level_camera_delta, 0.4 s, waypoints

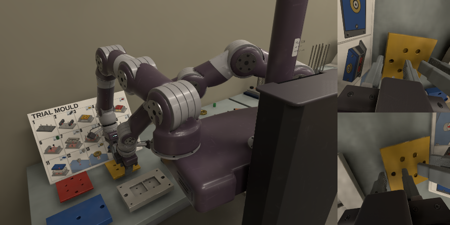R -205 600 722, -20 93 31, -51 -37 78, 36. L -254 600 799, 15 96 -23, 52 -28 -81, 45. Base. Camera 644, -2 44 90, 100 5 0

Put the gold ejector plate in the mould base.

R498511503 L502511498 B500500500
